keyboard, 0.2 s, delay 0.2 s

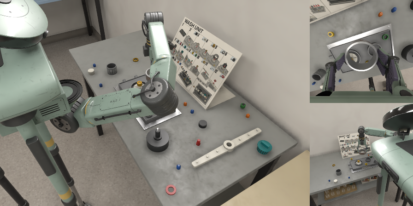R -3 665 899, 1 100 0, 21 0 -98, 83. Base. Camera 824, 0 69 72, 100 0 0

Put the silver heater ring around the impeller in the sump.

> a24 f26 w12 x8
